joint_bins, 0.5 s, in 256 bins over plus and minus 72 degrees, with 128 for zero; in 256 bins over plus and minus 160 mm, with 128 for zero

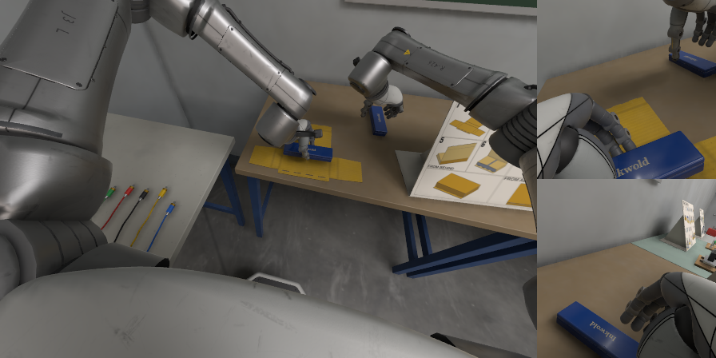R joints 78 40 -67 73 -142 99 -57, 784 -221 82, 35 -3 -94, 26 -96 13, 64, tips 12 11 134, 25 90 135, 6 91 135, -11 92 131. L joints 108 39 -112 114 -140 47 -44, 580 -10 46, 6 -37 -93, -100 -2 -6, 40, tips 14 -20 134, 25 -76 135, 6 -76 135, -11 -76 131. Torso joints 671. Base. Camera 126 16 508, 55 13 -83, 23 -97 0

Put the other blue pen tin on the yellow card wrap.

132 115 123 84 135 115 128 157 128 128 128 128 128 128 128 128 128 128 128 128 128 128 128 128 128 128 128 62 128 128 128 128 128 128 128 128 128 128 128 128 128 128 128 128
